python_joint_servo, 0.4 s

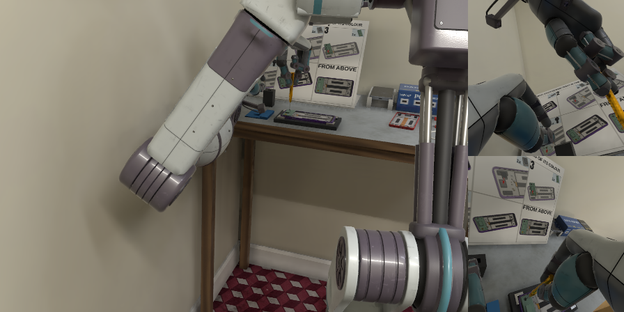R joints 112 -10 -101 84 -114 114 -34, 629 248 936, 5 -5 -100, 58 -81 7, 0, tips 22 46 153, 25 69 155, 9 56 79. L joints 15 34 1 108 23 10 24, 706 349 906, 88 -31 -36, -41 -10 -91, 0, tips 22 -45 154, 25 -71 155, 9 -55 93. Torso joints 461. Base. Camera -817 214 1254, 92 13 -37, 15 -99 3
right.servo_j([1.957, -0.173, -1.764, 1.466, -1.996, 1.985, -0.585])
right.gripper.move(0.000)
right.move_thumb(0.022, 0.046, 0.153)
right.move_index(0.025, 0.069, 0.155)
right.move_middle(0.009, 0.056, 0.079)
left.servo_j([0.257, 0.591, 0.013, 1.885, 0.407, 0.177, 0.413])
left.gripper.move(0.000)
left.move_thumb(0.022, -0.045, 0.154)
left.move_index(0.025, -0.071, 0.155)
left.move_middle(0.009, -0.055, 0.093)
torso.move(0.461)
base.move(0.000, 0.000, 0.000)

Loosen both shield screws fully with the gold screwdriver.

right.servo_j([1.951, -0.151, -1.767, 1.510, -2.055, 1.951, -0.667])
right.move_thumb(0.027, 0.064, 0.147)
right.move_index(0.028, 0.052, 0.148)
right.move_middle(0.009, 0.055, 0.079)
left.servo_j([0.256, 0.591, 0.010, 1.880, 0.406, 0.180, 0.413])
left.gripper.move(0.001)
left.move_index(0.024, -0.071, 0.156)
torso.move(0.462)
